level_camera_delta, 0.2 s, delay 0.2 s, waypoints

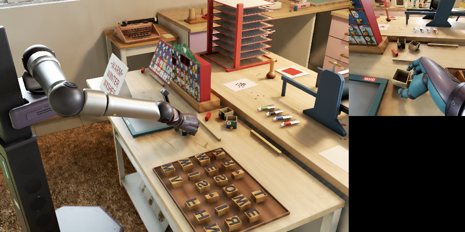R 26 757 1256, -12 82 56, 98 0 21, 38, tips 15 10 124, 15 83 125, 6 43 74, -10 40 66, -21 39 60. Base. Camera 788, -1 49 87, 100 3 0

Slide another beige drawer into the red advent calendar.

R499501501500501501490t500507500i500492500m500500500r500500500l500500500 B500501500
